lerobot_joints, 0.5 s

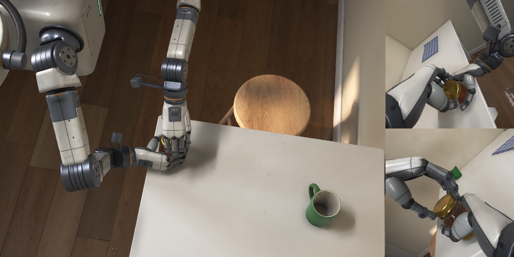R joints 35 54 -119 96 99 74 46, 347 -151 48, 55 81 -19, 83 -55 2, 33, tips 20 21 121, 22 70 122, 5 68 124, -12 73 121, -26 83 109. L joints 73 4 -101 93 59 -44 21, 328 -176 101, 0 0 -100, -20 98 1, 51, tips 14 -14 124, 21 -80 125, 4 -81 126, -12 -75 122, -27 -77 109. Torso joints 584. Camera 454 -872 1528, -4 46 -89, 99 15 3
{"right_j1.pos": 35.3, "right_j2.pos": 54.1, "right_j3.pos": -119.1, "right_j4.pos": 95.9, "right_j5.pos": 99.4, "right_j6.pos": 73.9, "right_j7.pos": 45.9, "right_grip.pos": 34, "right_thumb_x.pos": 19.7, "right_thumb_y.pos": 21.3, "right_thumb_z.pos": 121.3, "right_index_x.pos": 22.4, "right_index_y.pos": 70.2, "right_index_z.pos": 122.4, "right_middle_x.pos": 4.5, "right_middle_y.pos": 67.9, "right_middle_z.pos": 123.8, "right_ring_x.pos": -12.3, "right_ring_y.pos": 73.2, "right_ring_z.pos": 121.4, "right_little_x.pos": -26.4, "right_little_y.pos": 83.2, "right_little_z.pos": 109.0, "left_j1.pos": 72.5, "left_j2.pos": 3.8, "left_j3.pos": -100.9, "left_j4.pos": 93.4, "left_j5.pos": 59.4, "left_j6.pos": -44.4, "left_j7.pos": 20.7, "left_grip.pos": 54, "left_thumb_x.pos": 14.2, "left_thumb_y.pos": -14.3, "left_thumb_z.pos": 124.4, "left_index_x.pos": 21.1, "left_index_y.pos": -80.4, "left_index_z.pos": 125.5, "left_middle_x.pos": 3.9, "left_middle_y.pos": -81.3, "left_middle_z.pos": 125.8, "left_ring_x.pos": -12.2, "left_ring_y.pos": -75.1, "left_ring_z.pos": 121.8, "left_little_x.pos": -27.3, "left_little_y.pos": -76.7, "left_little_z.pos": 109.1, "t1.pos": 584.4}

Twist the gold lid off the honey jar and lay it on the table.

{"right_j1.pos": 34.9, "right_j2.pos": 53.8, "right_j3.pos": -119.3, "right_j4.pos": 95.2, "right_j5.pos": 99.8, "right_j6.pos": 73.6, "right_j7.pos": 47.4, "right_grip.pos": 19, "right_thumb_x.pos": 21.6, "right_thumb_y.pos": 69.3, "right_thumb_z.pos": 101.3, "right_index_x.pos": 20.2, "right_index_y.pos": 43.5, "right_index_z.pos": 114.6, "right_middle_x.pos": 4.5, "right_middle_y.pos": 60.9, "right_middle_z.pos": 121.8, "right_ring_x.pos": -11.3, "right_ring_y.pos": 63.2, "right_ring_z.pos": 118.4, "right_little_x.pos": -25.4, "right_little_y.pos": 79.3, "right_little_z.pos": 109.0, "left_j1.pos": 59.8, "left_j2.pos": -6.2, "left_j3.pos": -95.5, "left_j4.pos": 96.4, "left_j5.pos": 23.8, "left_j6.pos": -84.1, "left_j7.pos": 79.1, "left_grip.pos": 38, "left_thumb_x.pos": 16.6, "left_thumb_y.pos": -36.0, "left_thumb_z.pos": 121.2, "left_index_x.pos": 20.3, "left_index_y.pos": -68.1, "left_index_z.pos": 124.1, "left_middle_x.pos": 4.0, "left_middle_y.pos": -71.9, "left_middle_z.pos": 124.4, "left_ring_x.pos": -12.2, "left_ring_y.pos": -74.6, "left_ring_z.pos": 121.7, "left_little_x.pos": -27.2, "left_little_y.pos": -76.5, "left_little_z.pos": 109.1, "t1.pos": 583.7}
